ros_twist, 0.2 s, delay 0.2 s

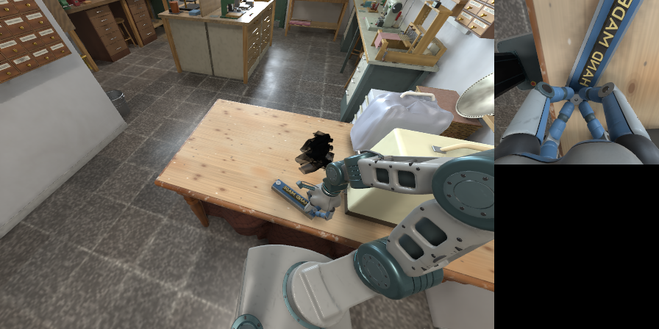R 351 -52 49, 0 0 -100, 54 -84 0, 19, tips 0 -20 157, 19 0 157, 0 19 157, -20 0 157. Camera 14 176 725, 60 10 -79, 17 -99 0

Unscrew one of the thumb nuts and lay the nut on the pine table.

twist: {linear: {x: 0.000, y: 0.000, z: 0.000}, angular: {x: 0.01, y: 0.00, z: 2.03}}
gripper: {position: 0.002}
thumb: {thumb_x: 0.000, thumb_y: 0.000, thumb_z: 0.000}
index: {index_x: 0.000, index_y: 0.000, index_z: 0.000}
middle: {middle_x: 0.000, middle_y: 0.000, middle_z: 0.000}
ring: {ring_x: 0.000, ring_y: 0.000, ring_z: 0.000}
